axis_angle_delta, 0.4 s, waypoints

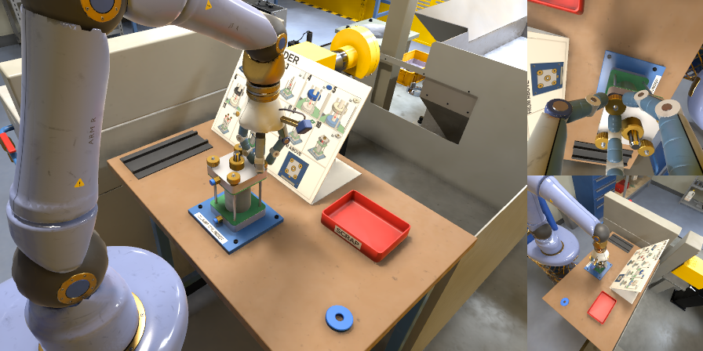R 465 22 164, 0 -1 -100, -93 36 0, 21, tips 0 -18 146, 16 9 147, -17 9 147. Base. Camera 1 -407 646, 57 52 -64, 69 -72 3

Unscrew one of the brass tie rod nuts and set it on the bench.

position: 0.0 0.0 -0.1; rotation: -0.40 -0.90 -0.15 0.1; gripper: 2.8; thumb: 0.0 -0.4 0.0; index: 0.3 0.1 0.0; middle: -0.3 0.2 0.0
base: 0.0 0.0 0.0
